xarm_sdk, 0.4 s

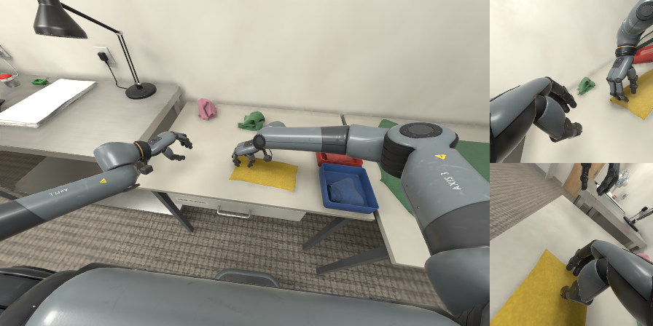R 573 59 834, 0 1 -100, 14 99 1, 32, tips 16 23 124, 26 71 125, 6 70 125, -13 40 66. L 521 278 950, 33 -34 -88, -85 30 -43, 31, tips 16 -23 124, 26 -70 125, 6 -71 125, -15 -71 121. Base. Head 6 52. Camera 126 8 1418, 61 6 -79, 10 -99 0
right.set_servo_cartesian([572.9, 59.2, 834.4, 179.4, 0.0, 172.0])
right.set_gripper_position(279)
right.move_thumb(16.3, 22.8, 123.8)
right.move_index(25.7, 71.3, 125.0)
right.move_middle(5.6, 70.4, 125.3)
right.move_ring(-13.1, 39.9, 66.5)
left.set_servo_cartesian([521.1, 278.2, 950.1, -153.8, -11.2, -115.1])
left.set_gripper_position(272)
left.move_thumb(16.4, -23.3, 123.7)
left.move_index(25.6, -70.3, 124.5)
left.move_middle(5.6, -70.8, 124.6)
left.move_ring(-14.7, -71.0, 120.9)
base.move(0.0, 0.0, 0.0)
head.move(6.0, 52.0)

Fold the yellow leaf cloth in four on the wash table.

right.set_servo_cartesian([573.0, 61.2, 828.2, 180.0, 0.1, 172.6])
right.set_gripper_position(281)
right.move_thumb(16.4, 23.4, 123.9)
right.move_index(25.6, 71.3, 125.0)
right.move_ring(-13.3, 39.8, 66.6)
left.set_servo_cartesian([524.1, 282.3, 952.3, -154.4, -10.8, -114.6])
left.set_gripper_position(273)
left.move_thumb(16.5, -23.4, 123.7)
left.move_index(25.3, -69.6, 124.5)
left.move_middle(5.6, -70.6, 124.6)
left.move_ring(-14.5, -70.5, 120.9)
head.move(5.9, 52.0)
